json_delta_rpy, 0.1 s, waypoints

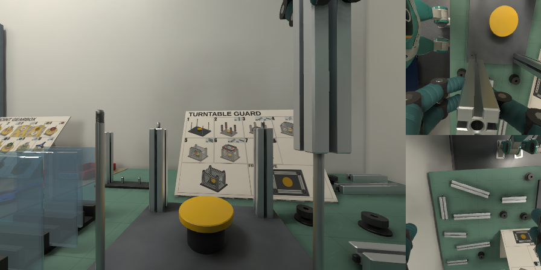R 305 -433 429, 0 0 -100, 0 100 0, 126, tips 0 -75 146, 12 74 147, -12 74 147. L 322 -85 292, -1 0 -100, 100 1 -1, 16, tips 0 17 144, 12 -17 146, -12 -17 145. Base. Head 6 0. Camera 191 9 174, 100 10 0, 10 -100 0

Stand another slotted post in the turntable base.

{"right": {"position": {"x": -0.1, "y": 0.0, "z": 0.1}}, "left": {"position": {"x": 0.0, "y": -0.1, "z": -7.2}, "rotation": {"roll": 0.1, "pitch": -0.8, "yaw": -0.6}, "grip": 0.02, "thumb": {"thumb_x": 0.0, "thumb_y": -21.5, "thumb_z": -10.2}, "index": {"index_x": 0.0, "index_y": 16.8, "index_z": -6.5}, "middle": {"middle_x": 0.0, "middle_y": 17.9, "middle_z": -7.0}}, "head": {"pan": -0.7, "tilt": 0.2}}
